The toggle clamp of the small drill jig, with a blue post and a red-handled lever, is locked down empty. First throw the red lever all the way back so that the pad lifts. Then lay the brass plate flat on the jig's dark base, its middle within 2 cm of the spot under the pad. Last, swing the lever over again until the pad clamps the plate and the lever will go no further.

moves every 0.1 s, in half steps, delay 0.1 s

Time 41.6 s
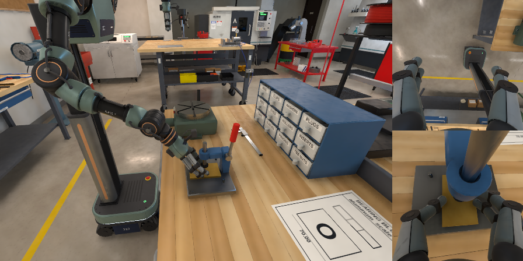C531 R504612377566575497508488401054t500470644i512546646m488537647e393536392 L454510605500600500512500401126t500575645i512426647m488426647e383416616

R464442479511496505500t500493501i500495500
R462426478513494507500t500493501i500494500
R487416485511494505500t500494501i500494500m500500499
R520410494508496503500t500497501
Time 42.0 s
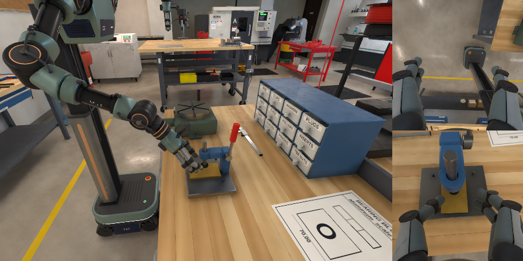C531 R497601373564577503510496401057t500466644i512542646m488537647e389521378 L454509604500600500512500401126t500575645i512426647m488426647e383417616

R540408498t500498501
R548410499
R554416499
R556420497
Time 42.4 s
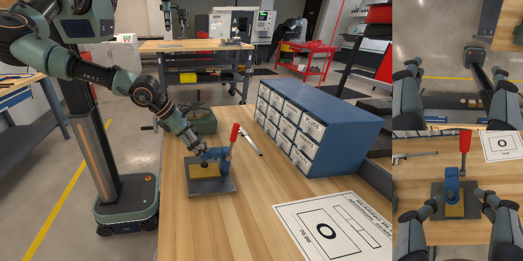C531 R505582372562578507512500401058t500462646i512538646m488537646e394506371 L454510604500600500512500401126t500575645i512426647m488426647e383416616

R560426496
R562436494
R556450495
R542466498500500500500
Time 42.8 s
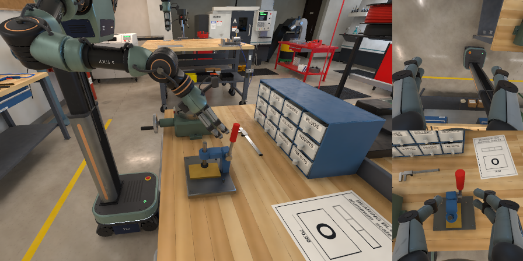C531 R518566371562578508512500401058t500462646i512538646m488537646e403511374 L454509604500600500512500401126t500575645i512426647m488426647e383416616

R524482500
hold
R496496500
hold
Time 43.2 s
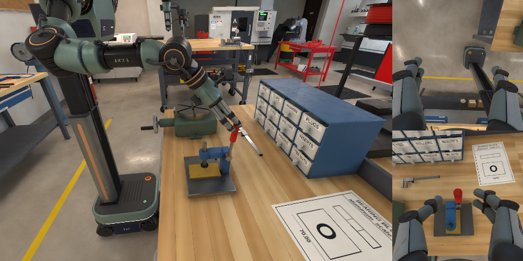C531 R525562371562578508512500401058t500462646i512538646m488537646e409515378 L454510605500600500512500401126t500575645i512426647m488426647e383416616

hold
hold
R498498502
R496498502
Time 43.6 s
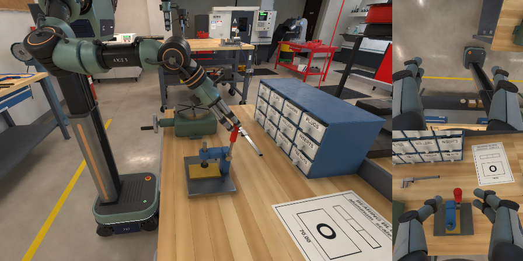C531 R525561370562578508512500401058t500462646i512538646m488537646e409515378 L454509604500600500512500401126t500575645i512426647m488426647e383417616

hold
hold
hold
R510516503t500508500i500492500m500492500
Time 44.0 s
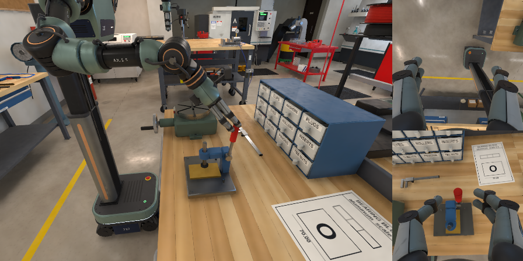C531 R525562371562578508512500401058t500462646i512538646m488537646e409515378 L454510604500600500512500401126t500575645i512426647m488426647e383416616

R526536503t500512500i500488500m500488500
R531542507t500512500i500488500m500488500
R525534506t500512500i500488500m500488500
R512520503t500513500i500488500m500488500
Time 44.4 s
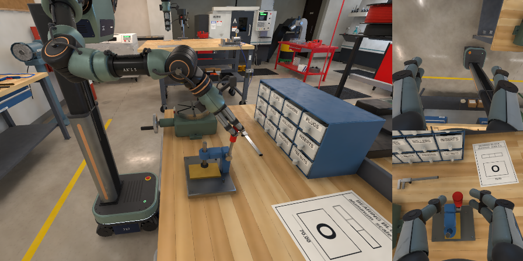C531 R529568371562578508512500401039t500472646i512528646m488528646e415521384 L454509604500600500512500401126t500575645i512426647m488426647e383416616

R500504502t500513500i500488500m500488500
Rt500506500i500489500m500490500
Rt500505500i500495500m500495500
Rt500502499i500500499m500498499
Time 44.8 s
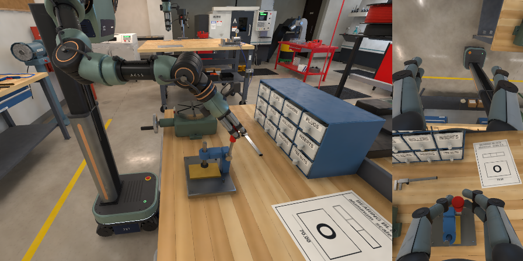C531 R531571371562578508512500401013t500486646i512515647m488517647e417523387 L454510604500600500512500401126t500575645i512426647m488426647e383417616

Rt500509496i500496498m500493497
Rt500515493i500491496m500487495
Rt500518491i500488495m500484493
Rt500518491i500490495m500482492
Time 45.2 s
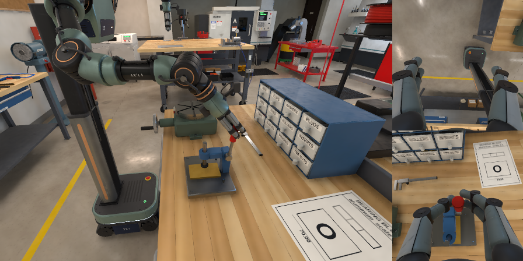C531 R531571372562578508512500401007t500489645i512510645m488516647e417523387 L454510604500600500512500401126t500575645i512426647m488426647e383417616

R492496499t500517492i500494498
R480494496502496498500t500516492i500497499
R463492494504492496500t500515493
R443494490505486493500t500514493i500498499m500482493
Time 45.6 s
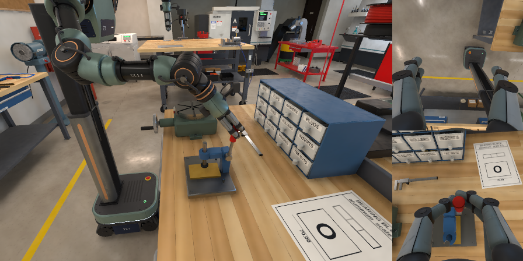C531 R531571372563577509514500401003t500490644i512504643m488517647e416523386 L455510605500600500512500401126t500575645i512426647m488426647e383417616

R429498489507482493500t500513494i500499500m500483494
R422506487507482493500t500512494i500501500m500484494
R424516485512484495500t500510496i500501501m500485495
R428524485520492498500t500508496i500502501m500486495
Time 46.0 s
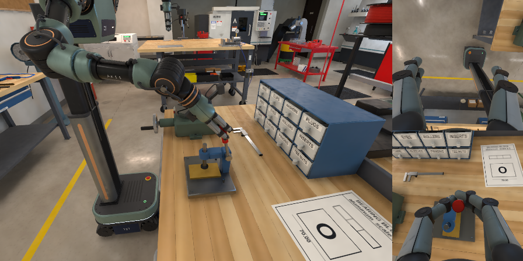C531 R520571371566573519525503403003t500490645i512503642m488518648e404515377 L454510605500600500512500401126t500575645i512426647m488426647e382417616

R436530486526500503500i500502501m500486495
R443532490531506507500t500507497i500502501m500487495
R451534491531510509500t500507497i500503501m500487495
R455538490531510511500t500507497m500485495
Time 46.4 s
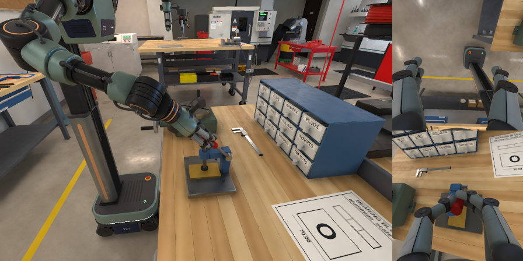C531 R509577369566568533527520406006t500489645i512505643m488519648e398511373 L454510605500600500512500401126t500575645i512426647m488426647e383417616

R459538492529508511500m500486495
R467536493521504510500t500509496
R474528497515500507500t500510495i500499500m500487495
R480518498t500511495m500486495
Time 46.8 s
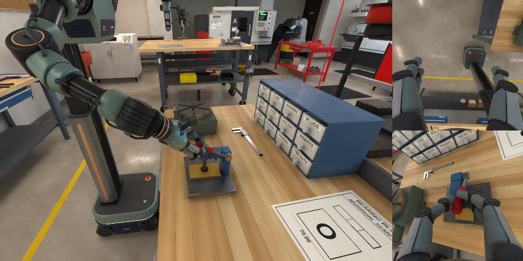C531 R503584368564564542519540410008t500487646i512506643m488518648e399517377 L454510605500600500512500401126t500575645i512426647m488426647e383417616

R482514500503500506500t500513494m500487495
Rt500514493i500499500
Rm500487495
R482512500t500511495m500490496
